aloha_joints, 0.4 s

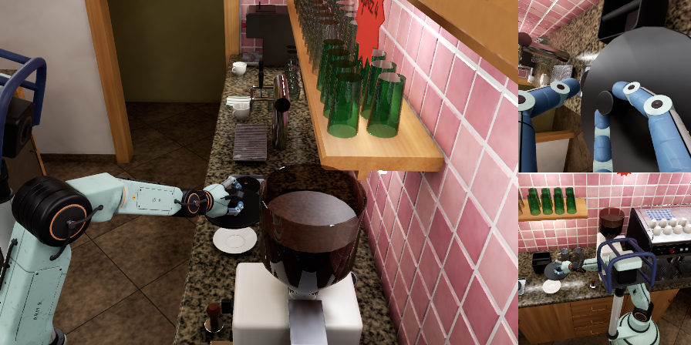R joints -53 19 104 -23 -5 -162, 403 560 237, 46 73 -50, -27 -42 -86, 37, tips 0 -38 146, 19 8 151, -19 8 151. Torso joints 322. Camera 478 -467 1011, 0 84 -55, 100 1 1
[-0.931, 0.337, 1.813, -0.395, -0.096, -2.831, 0.26, 0.000, -0.038, 0.146, 0.019, 0.008, 0.151, -0.019, 0.008, 0.151, 0.322]

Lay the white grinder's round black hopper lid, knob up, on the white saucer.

[-0.948, 0.465, 1.797, -0.432, -0.211, -2.833, 0.16, 0.000, -0.038, 0.146, 0.003, 0.004, 0.146, -0.004, 0.004, 0.146, 0.322]
